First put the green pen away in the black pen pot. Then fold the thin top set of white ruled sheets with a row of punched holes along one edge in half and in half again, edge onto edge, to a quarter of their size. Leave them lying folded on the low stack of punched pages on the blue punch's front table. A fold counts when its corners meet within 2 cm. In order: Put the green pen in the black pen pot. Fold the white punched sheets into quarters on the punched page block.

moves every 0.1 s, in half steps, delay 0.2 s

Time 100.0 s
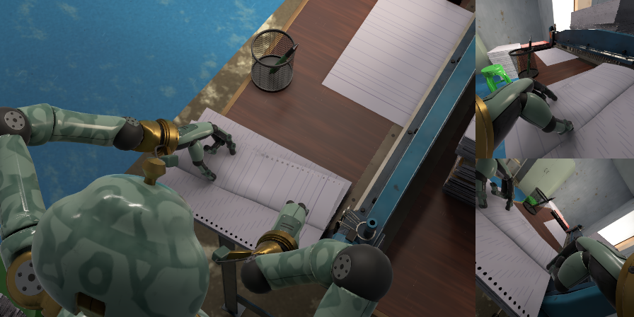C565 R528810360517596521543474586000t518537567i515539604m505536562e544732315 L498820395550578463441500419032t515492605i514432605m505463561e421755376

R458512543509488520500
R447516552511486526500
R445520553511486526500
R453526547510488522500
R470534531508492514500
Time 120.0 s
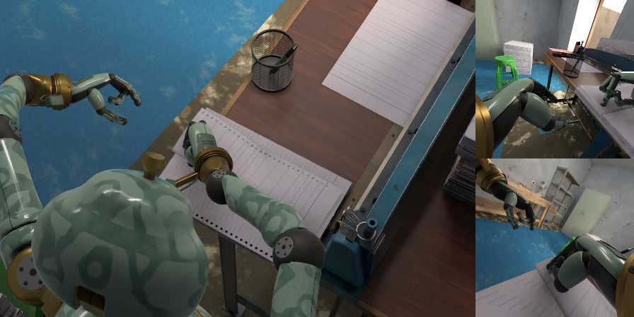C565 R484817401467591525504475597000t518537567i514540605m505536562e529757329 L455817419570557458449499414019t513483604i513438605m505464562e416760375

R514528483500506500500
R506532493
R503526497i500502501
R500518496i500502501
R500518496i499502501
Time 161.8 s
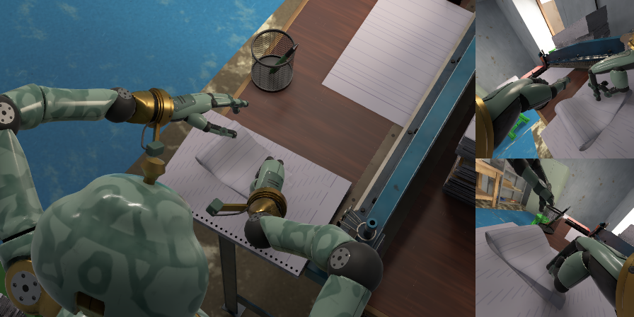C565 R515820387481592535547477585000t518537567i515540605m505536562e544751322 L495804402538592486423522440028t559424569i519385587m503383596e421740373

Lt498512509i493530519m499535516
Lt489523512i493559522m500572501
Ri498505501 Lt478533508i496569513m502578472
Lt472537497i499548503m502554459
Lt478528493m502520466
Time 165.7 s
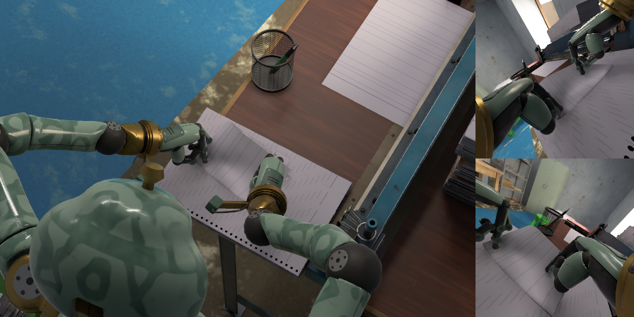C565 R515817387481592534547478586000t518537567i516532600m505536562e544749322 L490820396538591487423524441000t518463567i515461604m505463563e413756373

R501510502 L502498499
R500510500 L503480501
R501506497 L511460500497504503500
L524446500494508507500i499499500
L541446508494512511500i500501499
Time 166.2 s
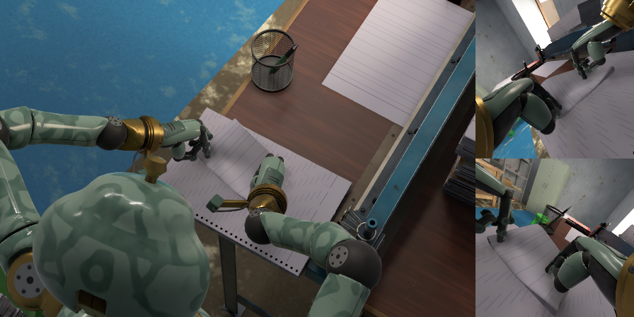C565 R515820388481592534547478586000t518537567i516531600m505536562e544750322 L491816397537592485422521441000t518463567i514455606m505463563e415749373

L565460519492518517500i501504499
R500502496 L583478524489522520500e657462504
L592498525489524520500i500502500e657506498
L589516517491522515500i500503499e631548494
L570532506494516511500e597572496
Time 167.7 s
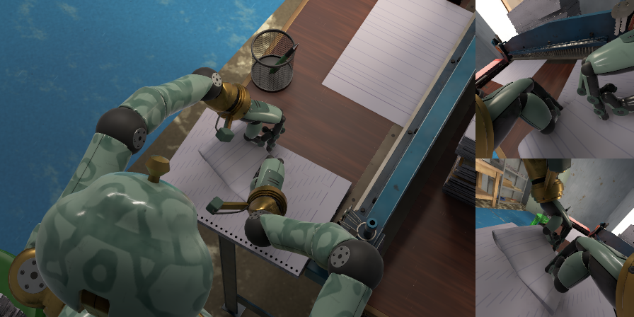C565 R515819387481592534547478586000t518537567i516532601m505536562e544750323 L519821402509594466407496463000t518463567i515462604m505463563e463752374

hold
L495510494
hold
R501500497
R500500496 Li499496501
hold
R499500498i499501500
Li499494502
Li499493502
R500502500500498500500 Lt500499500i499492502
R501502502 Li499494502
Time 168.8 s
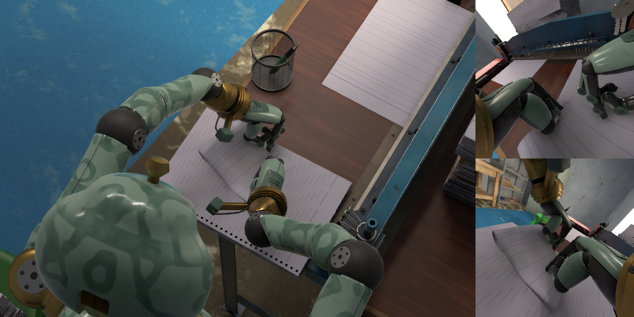C565 R515819387481592534547478586000t518537567i516534601m505536562e544750323 L519821402509594466407496463000t518463567i515462604m505463563e463752374

R502502505500494500500
R504502509500490500500i499500500 Li499494502
R505502511500488500500i500499500 Li499493502
R504502509500488500500
R502502510500490500500 Li499492502
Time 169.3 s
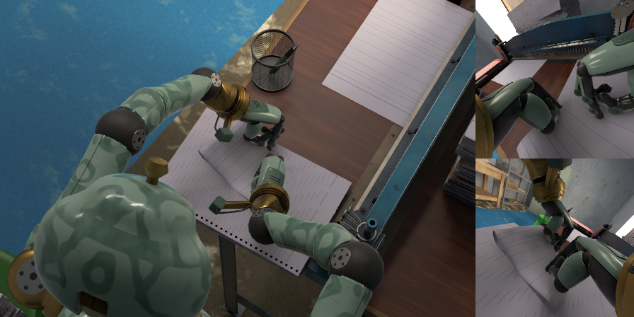C565 R515820389479592533542478588000t518537567i516533601m505536562e545750322 L519820402509594466407496463000t518463567i515462604m505463563e463752374

R501500513501490502500
R502500510501492502500 Li498492502
R502502505500494500500i499502501
R501502502i499503501
Li498491502
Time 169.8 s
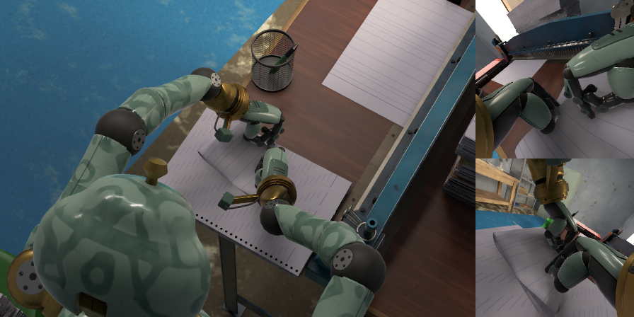C565 R516820392475592531533478592000t518537567i516531600m505536562e545751322 L519821402509594466407496463000t518463567i515461604m505463563e463752374

Ri499504502
hold
hold
R498500501502498499500 Li498490502
R498502505
R497502508500498500500i499503501
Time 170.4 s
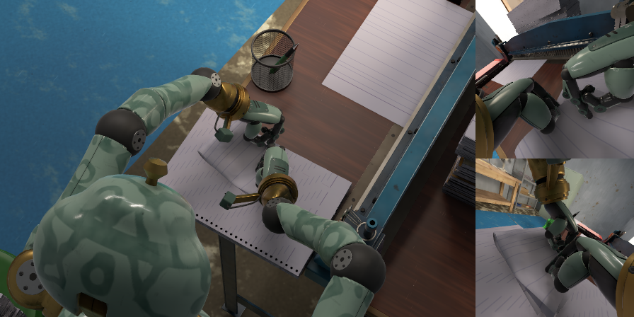C565 R515820392475592531532478592000t518537567i516532601m505536562e545751322 L519821402509594466407496463000t518463567i515461604m505463563e463753374

R495502509500496500500 Li498489502
R495502509502496499500i499504502
R495502509500496500500
R495502509500496500500 Li498489502
R496502506 Li498488502
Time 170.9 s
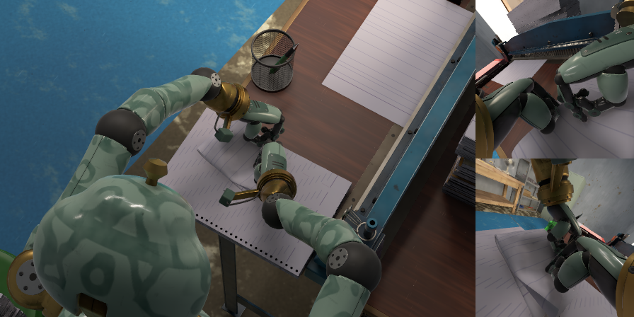C565 R514820395474592530529478593000t518537567i516532600m505536562e543752323 L519820402509594466407496463000t518463567i515461604m505463563e463753374

R499502503
Ri498505502
Li498488502
Li498488502
Li498488502
L499508494i498488502
L500504496500502500500i498488502
L505502496i498489502
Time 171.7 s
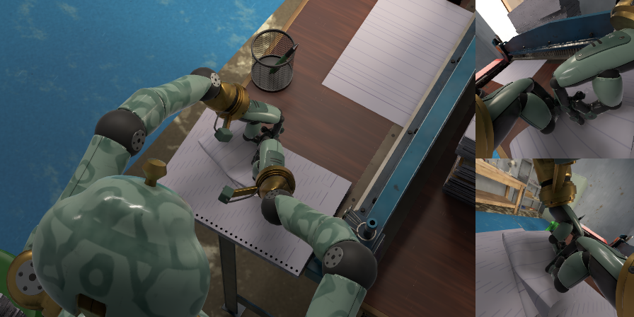C565 R514820395474592530528478593000t518537567i516532600m505536562e543752324 L519820402509594466407496463000t518463567i514459605m505463563e463752374

L511500495502500499500i498490501
L510504493i498491501
R498500496i499502501 L506510493
R498496496i499501500 L503512492i498492501
R501494497i499500500 L500512491t500501500i498491501
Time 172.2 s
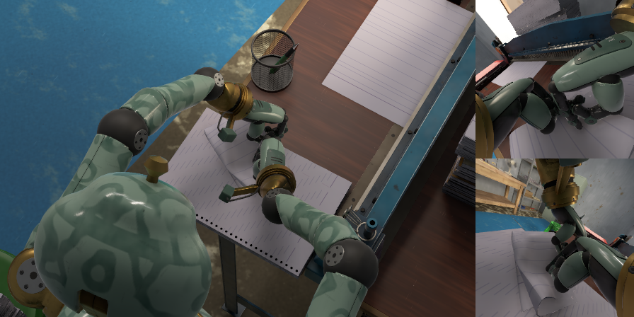C565 R514820396474592530528477593000t518537567i515535602m505536562e543752323 L521820402510594467407497463000t518462567i514458605m505463563e464753374

R501494497i500499500 Li498491501
R501494497i500499500 Li498491501
Ri500498499 Li498491501
hold
Li498490501
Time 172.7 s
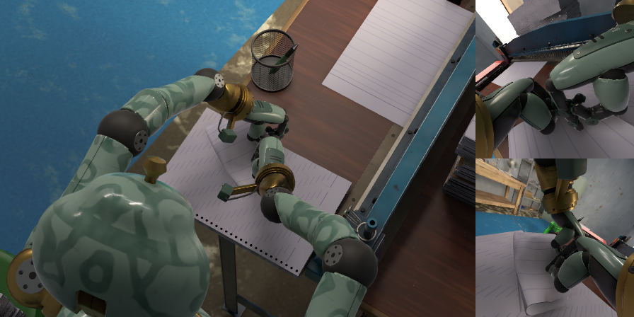C565 R513818396474592530528477593000t518537567i516533601m505536562e542750323 L521820402510594467407497463000t518463568i514458605m505463563e464753373

Li498490501
Li498490501
Li498490501
R503500497 Li498490501
Li498490501
Ri500499500 Li498490501
Li498490501
Li498490501
Li498489501
R501502497i500501500 Li498489501
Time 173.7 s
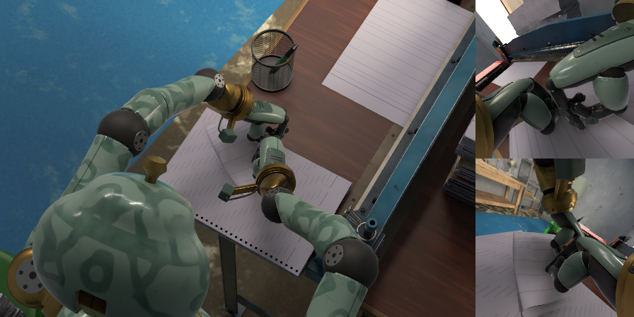C565 R514818396474592530528477593000t518537567i516532601m505536562e543750323 L521820402510594467407497463000t518463568i514458605m505463563e464753373

R501506497 Li498489501
R502510495 L497512493i498489501
R500512491500502500500i499501501 L492512492499496503500i498489501
R499510487500506500500 L486512493499492503500i498490501
R499504483500508500500e507506497 L479512492499490503500
R499502483500506500500 L477514493501490502500i499493501
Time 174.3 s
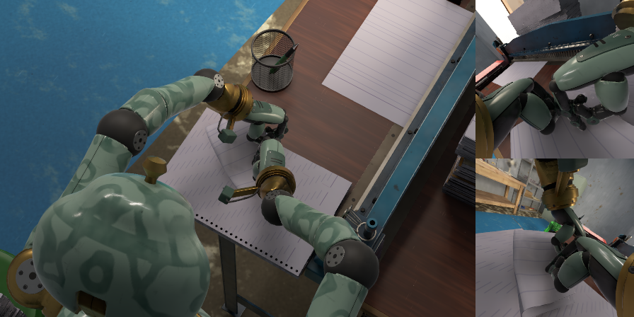C565 R514820395475592530529477593000t518537567i516533601m505536562e543752323 L520820402511594467408497461000t518463568i514456606m505463563e463751374

R499504487500506500500i500500499 L478514495501492502500i499495500
Ri500501500 L481514497499494503500i499497500
R495504498 Li499498499
Li499499499
L490514498i500500499
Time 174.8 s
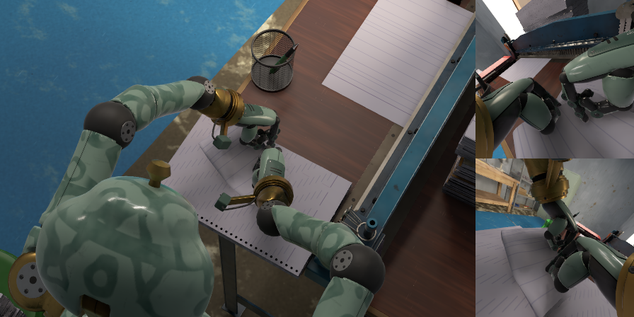C565 R514820392476592532534477591000t518537567i516534601m505536562e544752323 L517820401513594469411497454000t518463568i513452607m505463563e459747375

R500502500i499500500 L492514497i500500499
Li500500499
R497502499 Li500500499
R497502499i500501500 Li499499499
Li499499499
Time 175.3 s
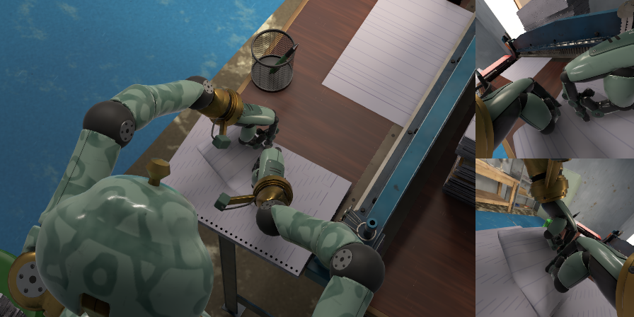C565 R514820392476592532534477591000t518537567i516532601m505536562e544752323 L517820401513594468411497454000t518463568i514457605m505463563e459747375

R497502497 L490512493
R493502494i499501501 L487512490i499498500
R491500489 L484510488
R487500486 L479510483
R487492486 L480510480i499497500
R490478487 L486508482i499497500
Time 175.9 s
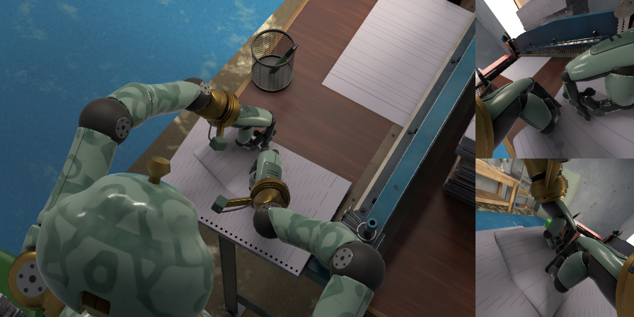C565 R512820390476592532534477591000t518537567i516532600m505536562e544752322 L515820400513594469411497454000t518463568i514458605m505463563e457745375

R500464491498502501500 L490508487i499497500
R512454497495502502500i499502501 Li499496500
R529460500487506506500i499505503 Li499496500
R548474500480510509500i499506503 Lt500499500
R554490504478510510500i499505502 Li499495500
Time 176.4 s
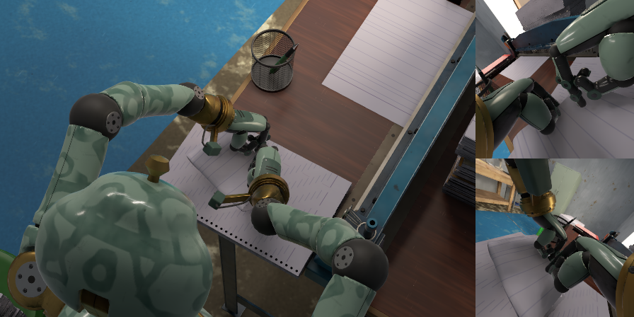C565 R514811389475593528537483591000t518537567i515535602m505536562e544741320 L513820398513594468411497454000t518463568i514459605m505463563e455744375

R552504510482508508500i500503501 Li499495500
R540510511487506506500e471496513
R526510510493506503500i500501501e478506514 Li498493501
R513508505496504502500e485508511
Ri499501500
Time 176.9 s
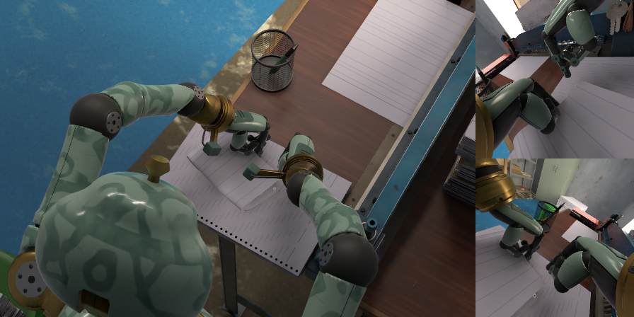C565 R526811391470594515544500590000t518537567i515539604m505536562e539736320 L513820398513594468411497454000t518463567i514459605m505463563e455744375

Li499494501
L498508495i499494501
Li499494501
Ri500499500 Li499494501
Li499494501
R499504492i500500501 Lt500501500i499494501
R498504490 Li499494501
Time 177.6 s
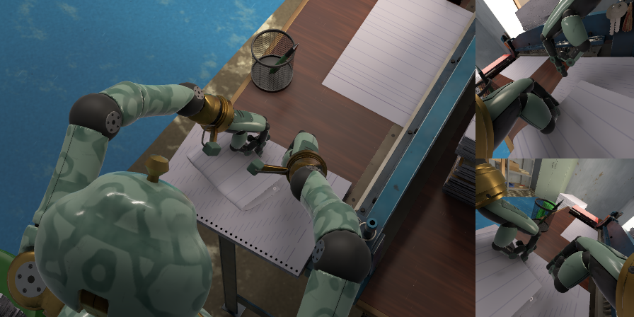C565 R527811392470594515544500590000t518537567i515540604m505536562e538737321 L513820398513594468411497454000t518462567i514458605m505463563e455744375

Li499494501
Li499494501
hold
Li499493501
R491496484502500499500 Li499493501
R480490474505498498500 Li499493501
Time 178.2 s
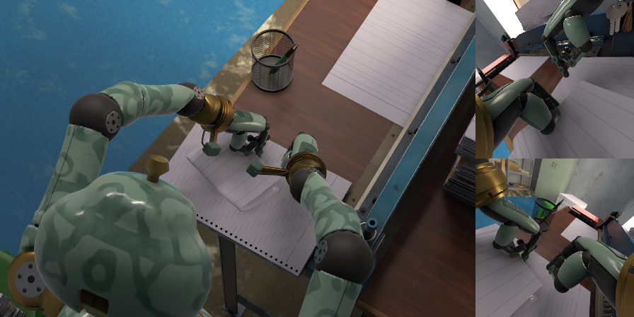C565 R526812391470594515545500590000t518537567i515539604m505536562e538737321 L513820398513594468411497454000t518463568i514458605m505463563e455744375

R463486462511498495500 Li499493501
R450486452515496494500 Lt500499500i499493501
R441492450517496495500 Li498493501
R439502452515496495500
R452516462511496495500
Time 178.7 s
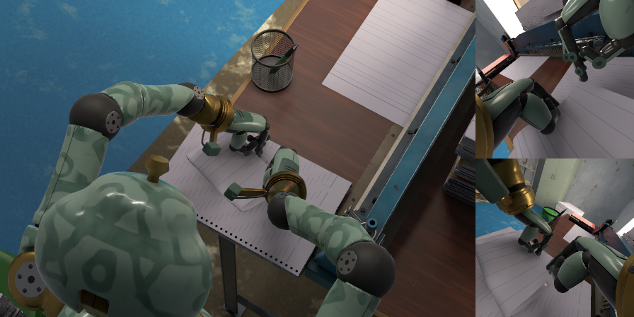C565 R515808382474593525542488590000t518537567i515539604m505536562e546736317 L513820398513594468411497454000t518463567i514458605m505463563e455744375

R469528474507498497500
R483536486 Li499493501
R495540494 Li499493501
R501534497 Li499493501
R501526497 L498506496t500501500i499493501
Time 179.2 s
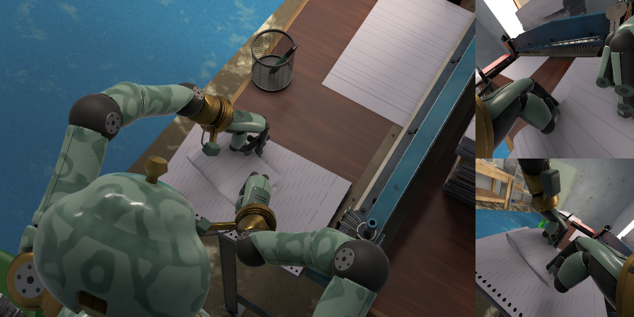C565 R507816376476592530541481589000t518537567i515539604m505536562e544744321 L513820398513594468411497454000t518462567i514457605m505463563e455744375

R501518497 L502500499i499493501
R501510497 L503492503i499494501
Ri499502501 L510484507i499494500
L517478508i500501500
L526486499i501504499
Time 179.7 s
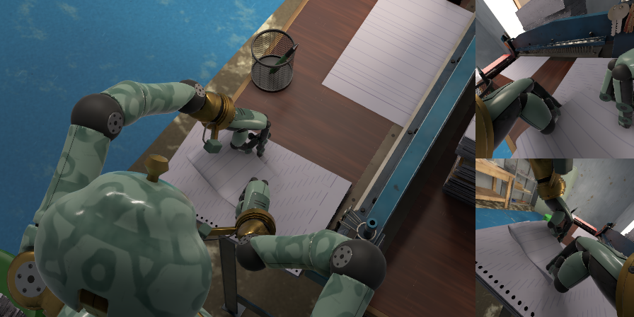C565 R508820376476592530540481590000t518537567i515539604m505536562e544747322 L514818399512594468411496454000t518463568i514455606m505463563e457743374

Ri499503501 L531498486
L530508478
R501504497 L524516474
L511520475i500501500
L503518481
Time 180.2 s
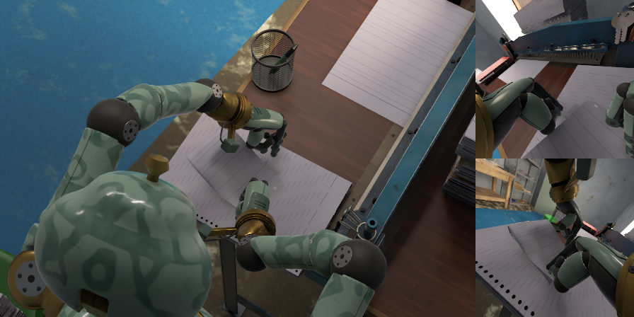C565 R508820376476592530540481589000t518537567i515540604m505536562e544747322 L521819397512594468411496454000t518463568i515459605m505463563e462744373

L500514489
L498510495
Ri499503501
hold
L498510495
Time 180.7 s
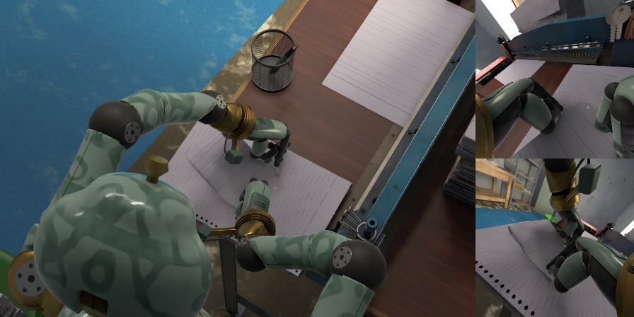C565 R508820376476592530540481590000t518537567i514540605m505536562e544747322 L522821395513594468411497454000t518463568i515460604m505463563e462746373

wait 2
R503502501 Li499498500
R503500503501500497500
R507498506 Li499499500
R509498509 Li499496502
R508498514 Li499495502
R508500514 Li499496502
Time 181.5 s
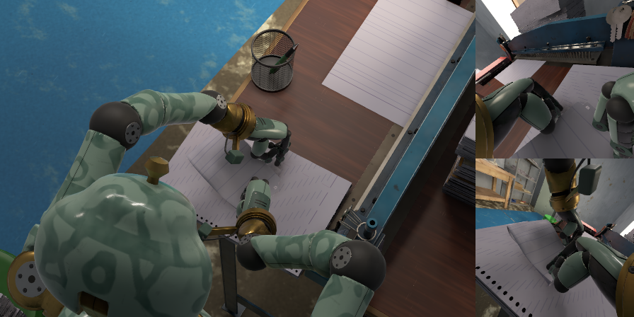C565 R509819377477592531540480589000t518537567i514541605m505536562e544747322 L522821395513594468411497454000t518463568i515460604m505463563e462746373

R509500511 Li499498501
R509500509i500501500 Lt500499500
R506500508
R503500507
Ri500500501
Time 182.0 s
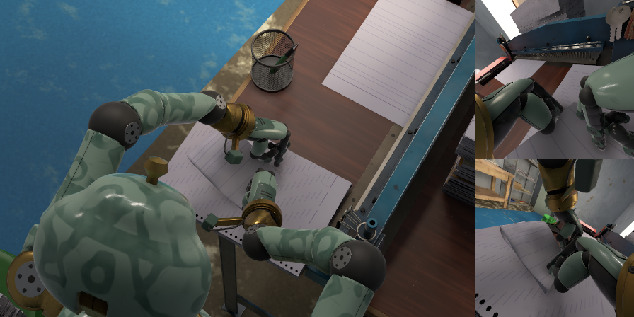C565 R511819381477592530540481589000t518537567i514541605m505536562e544747322 L522821395513594468411497454000t518463567i515461604m505463563e462746373

hold
Li499497501
hold
hold
Li499496501
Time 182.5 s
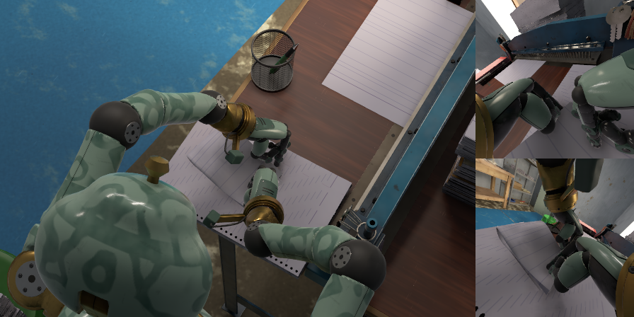C565 R511819382477592531540480589000t518537567i515540604m505536562e544747322 L522821395513594468411497454000t518463567i515461604m505463563e462746373

R500500500
R501500502
Li499495501
Ri499502501
R499500498
Li499496501
Ri499502501
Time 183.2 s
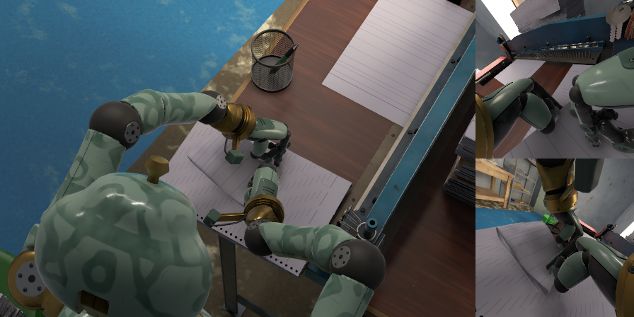C565 R511819382477592531540480589000t518537567i514540605m505536562e544747322 L522821395513594468411497454000t518463567i515461604m505463563e462746373

Li499495501
R500504500
R501506502
R503504503
R504502505
R506502508
R507502510 Li499495502
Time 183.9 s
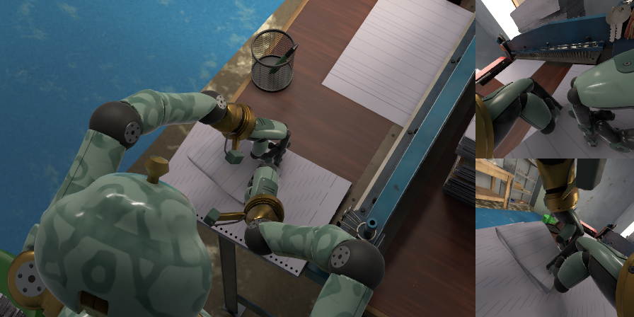C565 R512819383477592531540480589000t518537567i515539604m505536562e544747322 L522821395513594468411497454000t518463567i515461604m505463563e462746373

R506502508
Ri499504501 Li498493502
R503502501
R502502499 Li499495501
hold
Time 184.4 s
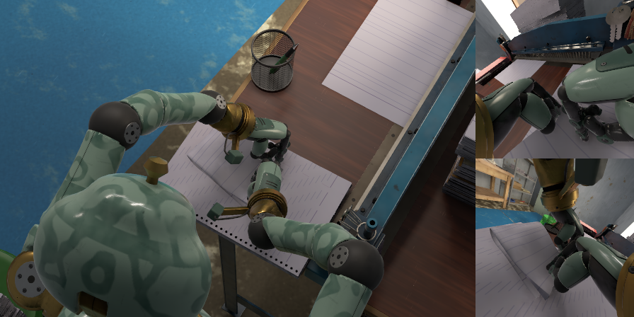C565 R513820385477592531540480589000t518537567i515539604m505536562e544748322 L522821395513594468411497454000t518462567i514460605m505463563e462746373

Li499496501
Ri499505502 L498510496497500503500i499495502
L498510496494500505500
L498510496489500509500i499496501
R502504499i499505501 L499510498484500514500i499497501
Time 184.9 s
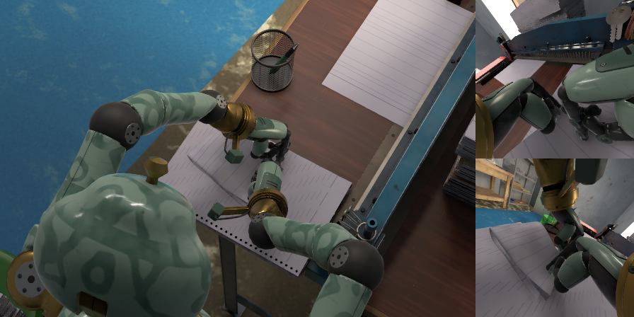C565 R513820385477592531540480589000t518537567i515539604m505536562e544748322 L522821395512594467411495454000t518462567i514460604m505463563e463746373

L499512498482500514500i499495501
R503504501 L498510496486500513500i498493502
R502504505i499503501 L498510495491500509500i499495501
R505504506i499503501
R505504506i499503502 L497510493499502503500
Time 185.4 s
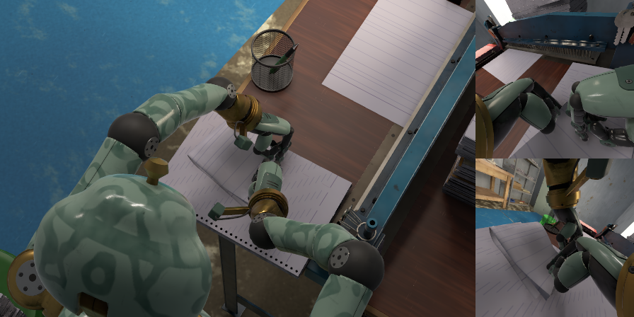C565 R513820385477592531540480589000t518537567i515539604m505536562e544748322 L522821395503589455413481455000t518462567i514460605m505463563e469751371

R505504506 Li499494502
Li499495501
R503502501i499507502 Li499493502
Ri498509503 Li499494501
hold
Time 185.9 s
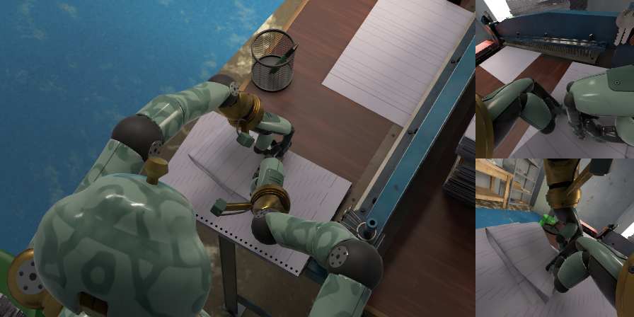C565 R514820387476592531540481590000t518537567i515536603m505536562e543748322 L522821395502589454413479456000t518463567i514460605m505463563e469751371

Ri498507502
Ri498508502 Li499493502
Li499494502
L498504496i498493502
R502504499i499506502 L500496500
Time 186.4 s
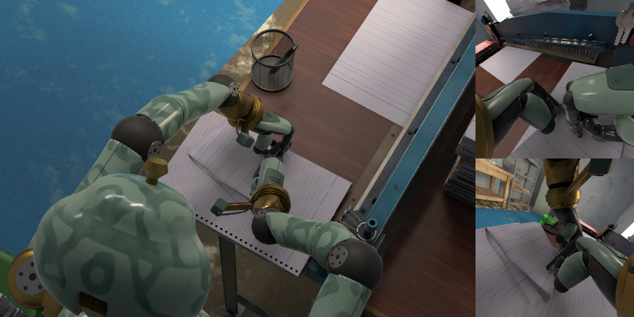C565 R514820387477592531540481590000t518537567i515539603m505536562e543748322 L522821395502589454413480456000t518463567i514460605m505463563e469751371

R502506499i499504501 L504480509502500499500
L504462518505498498500
Ri499502501 L493450523512496492500i501504499
L476446524519494485500i501506498
Ri500501500 L452454521526492480500
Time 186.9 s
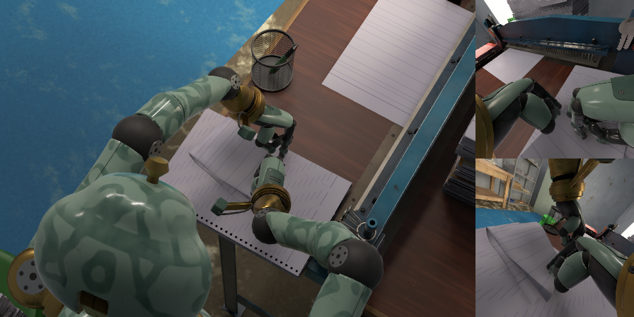C565 R514820387476592531540480589000t518537567i515539603m505536562e544748322 L523815399504590457413482454000t518462567i513453606m505463563e468747370

Ri500498499 L430470516528492479500
Ri500497499 L423488510528492479500i500502500
L425502505527492482500i500500501
Ri501495498 L441518500522494486500
Ri501495498 L463534495513496490500
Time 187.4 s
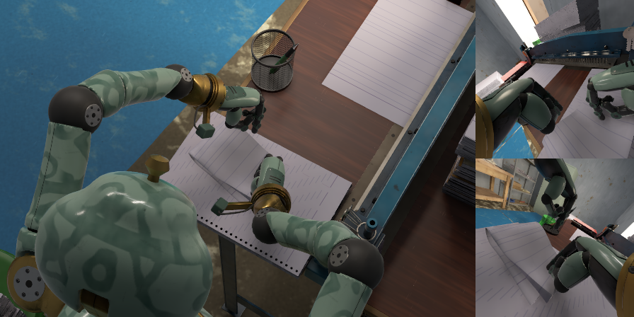C565 R514820388477592531540480589000t518537567i515538603m505536562e544748322 L508807405524595482416511447000t518462567i514460604m505463563e439736375

R500506496i501494497 L480542494506498495500
L493540494
L499536494
L501530493
L501526493
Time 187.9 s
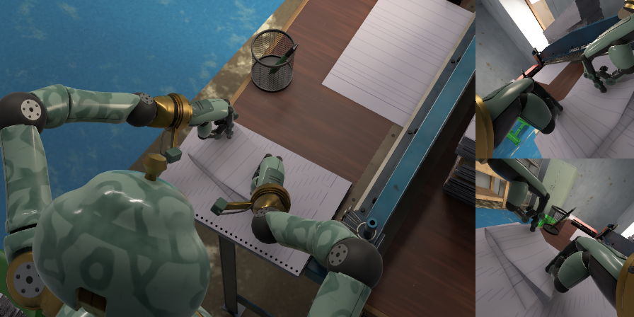C565 R514820388477592531540480589000t518537567i516532600m505536562e544748322 L501816405531595491419522446000t518462567i515460604m505463563e428749377

L501522493
L502516495
L500516496
Li499497501
hold
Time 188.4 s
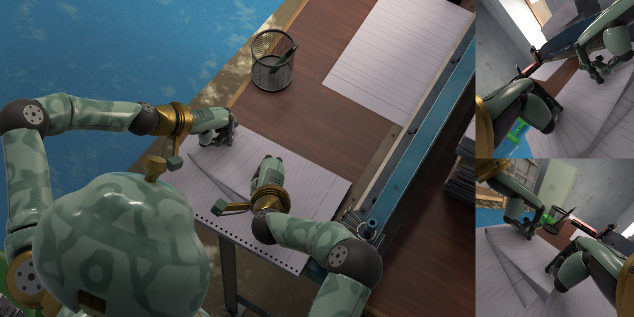C565 R514820387477592531540480589000t518537567i516531600m505536562e544749322 L501820404532595492419522446000t518463567i515461604m505463563e428753378

Li499497501
hold
Ri500501501
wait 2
R499500498 Li499497501
R497494497
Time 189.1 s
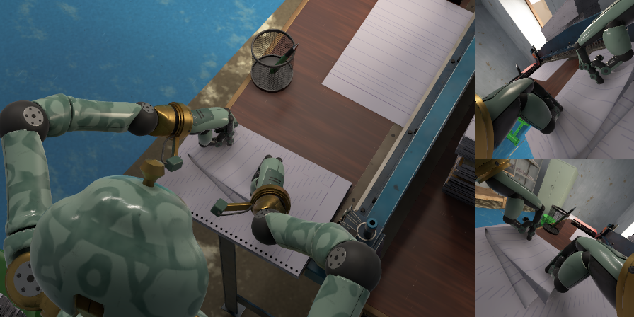C565 R514820387477592531540480589000t518537567i516531600m505536562e544749322 L501820404532595492419523446000t518463567i515460604m505463563e428753378

R495484494
R496474491i499501500 L502516495i499496501
R497464488i499503502
R497458484499500503500i499506503e507470486
R491464475i499506503 Li499495501
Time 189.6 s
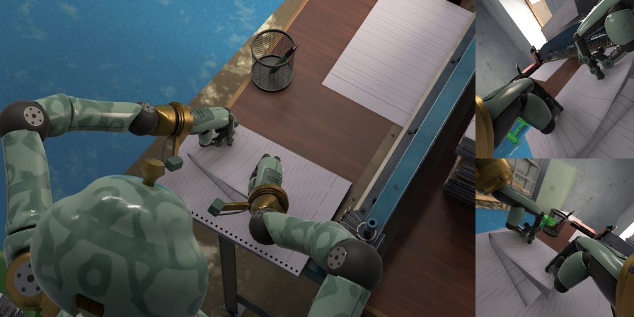C565 R513815385477592531540480589000t518537567i516533601m505536562e543743321 L501820404532594492419523446000t518463567i515461604m505463563e428753378

R484472470
R483482472
R488492479i500502501
R494496487 Li499494502
hold
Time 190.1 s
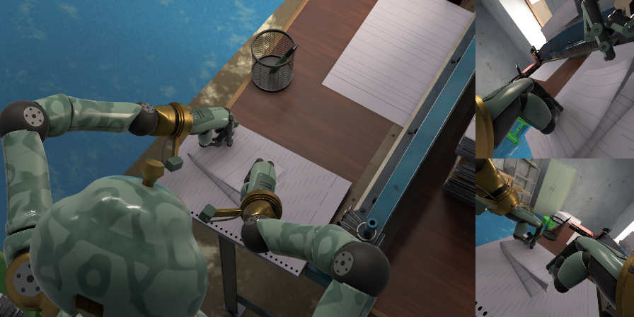C565 R509808379476592530540481589000t518537567i515539604m505536562e544737318 L501820404532594492419523446000t518463567i515461604m505463563e428753378

hold
hold
Li499495501
hold
R504502500
hold
